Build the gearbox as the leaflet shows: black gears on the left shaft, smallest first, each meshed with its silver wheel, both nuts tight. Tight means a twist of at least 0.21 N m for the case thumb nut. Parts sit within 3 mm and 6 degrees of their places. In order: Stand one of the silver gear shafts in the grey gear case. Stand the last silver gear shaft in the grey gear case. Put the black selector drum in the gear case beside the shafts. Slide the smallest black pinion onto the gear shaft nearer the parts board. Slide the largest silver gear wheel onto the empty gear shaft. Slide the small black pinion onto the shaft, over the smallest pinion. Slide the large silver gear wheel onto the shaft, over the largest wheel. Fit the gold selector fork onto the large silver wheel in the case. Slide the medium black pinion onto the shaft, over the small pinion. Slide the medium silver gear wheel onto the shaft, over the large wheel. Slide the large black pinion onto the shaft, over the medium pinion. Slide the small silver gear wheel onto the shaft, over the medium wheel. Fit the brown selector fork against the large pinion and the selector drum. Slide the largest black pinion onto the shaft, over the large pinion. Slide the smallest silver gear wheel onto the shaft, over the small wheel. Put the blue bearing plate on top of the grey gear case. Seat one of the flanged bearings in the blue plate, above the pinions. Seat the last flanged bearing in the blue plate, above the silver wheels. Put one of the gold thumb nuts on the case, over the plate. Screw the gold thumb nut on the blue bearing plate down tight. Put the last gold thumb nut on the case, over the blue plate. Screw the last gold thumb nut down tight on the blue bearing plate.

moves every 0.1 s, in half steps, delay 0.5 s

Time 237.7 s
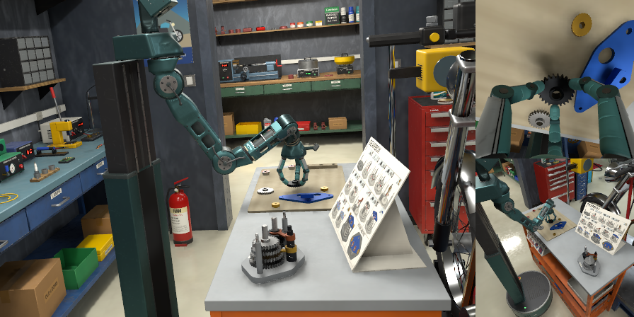C513 R544639729500600500464500407049t500472650i531518652m469518652e478609707

R477476406500534500500
R477474396500538500500
R478474395500538500500
R478476395499538502500
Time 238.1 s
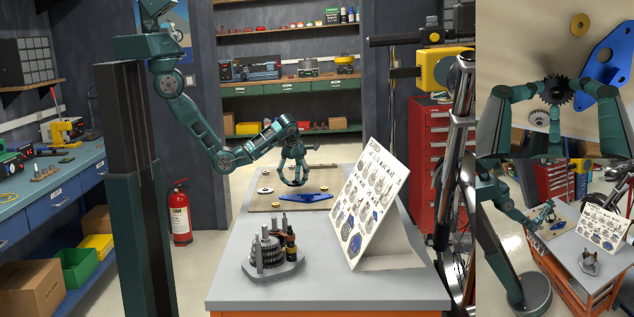C513 R544639727500600500462499407049t500472650i531518652m469518652e477609707

R477476396499538502500
R477474396497538500500
R475472395497538500500
R478472395500538500500
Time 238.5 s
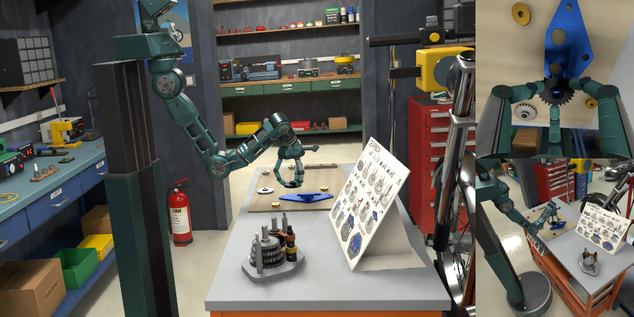C513 R539634708500600500441500419049t500472650i531518652m469518652e473611700

R478472395500538500500
R479472393499538502500
R479474393499538502500
R477476396497538500500
